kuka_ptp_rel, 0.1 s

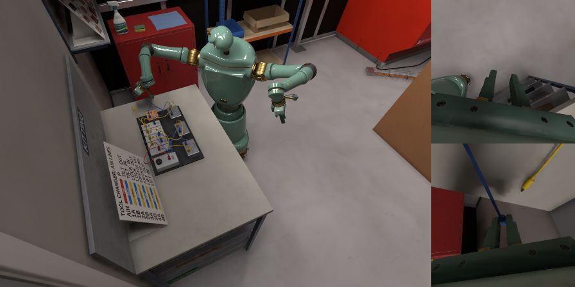R joints 146 72 -133 110 -161 134 77, 463 -527 938, -4 -62 -78, 99 -10 2, 13. L joints 167 62 -137 107 150 -137 -1, 455 448 1038, -5 39 -92, 99 11 -1, 26. Torso joints 194. Base. Camera 1438 386 2020, -56 -20 -80, -33 94 0

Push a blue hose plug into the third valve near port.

R: PTP_REL {A1 2.43, A2 -0.43, A3 2.35, A4 -2.73, A5 3.29, A6 1.47, A7 -3.23}
R: GRIP(0.0)
L: PTP_REL {A1 0.05, A2 0.02, A3 -0.02, A4 0.03, A5 0.02, A6 -0.02, A7 0.03}
